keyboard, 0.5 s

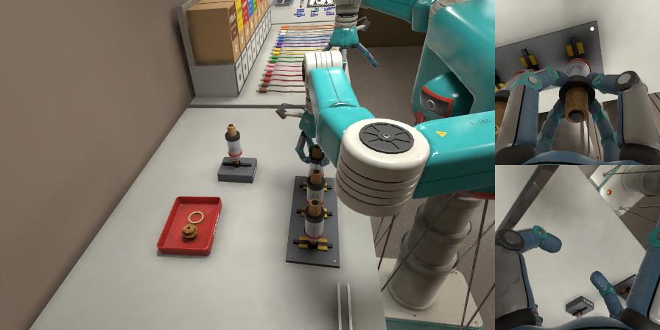R 251 374 896, 0 100 0, -20 0 -98, 48, tips 0 -31 111, 97 0 108, 0 31 111, -95 0 110. L 122 449 570, 0 100 0, -34 0 94, 32, tips 0 22 122, 23 0 122, 0 -23 122, -23 0 122. Base. Camera 564, -6 63 78, 99 10 0

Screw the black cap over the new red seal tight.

L> f1 w1 e14 x15 ring 1 0 -1
